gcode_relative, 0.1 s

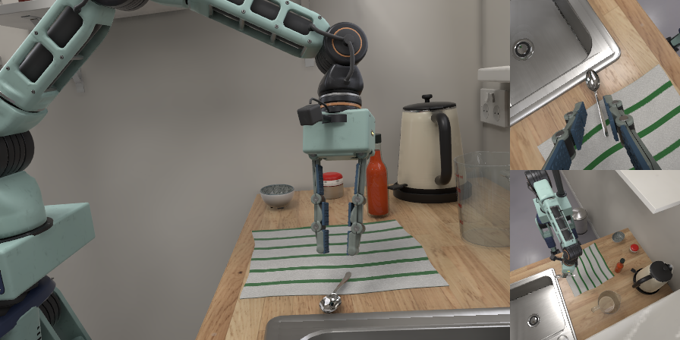R 595 -68 993, -10 -32 -94, -96 30 0, 30. Camera 571 -672 1225, -14 97 -20, 99 12 -11

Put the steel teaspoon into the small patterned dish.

G91 G1 X0.0 Y0.0 Z-8.3 A0.0 B0.0 C0.3 S30.4
